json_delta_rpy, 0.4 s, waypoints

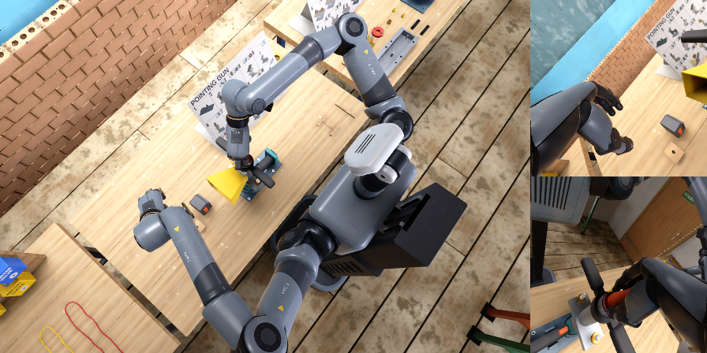R 391 92 331, -2 2 -100, -56 83 2, 22, tips 17 26 123, 25 65 124, 6 65 124, -14 43 57. L 471 369 334, 0 -1 -100, -94 34 0, 53, tips 16 -12 124, 27 -81 125, 6 -81 125, -13 -40 66. Base. Camera 111 330 1302, 18 -23 -96, -78 -63 0

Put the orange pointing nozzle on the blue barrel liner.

{"right": {"position": {"x": -0.1, "y": -0.2, "z": 0.1}, "rotation": {"roll": -0.1, "pitch": 0.0, "yaw": 0.1}, "grip": 0.21, "thumb": {"thumb_x": -0.1, "thumb_y": -0.1, "thumb_z": 0.0}, "index": {"index_x": 0.0, "index_y": 0.1, "index_z": 0.0}, "middle": {"middle_x": 0.0, "middle_y": 0.1, "middle_z": 0.0}, "ring": {"ring_x": 0.1, "ring_y": 0.1, "ring_z": 0.0}}, "left": {"position": {"x": 0.3, "y": 0.1, "z": -0.3}, "thumb": {"thumb_x": 0.1, "thumb_y": 0.5, "thumb_z": 0.0}, "index": {"index_x": 0.3, "index_y": 0.4, "index_z": 0.0}, "middle": {"middle_x": 0.0, "middle_y": -0.1, "middle_z": 0.0}, "ring": {"ring_x": -0.1, "ring_y": 0.0, "ring_z": -0.5}}}
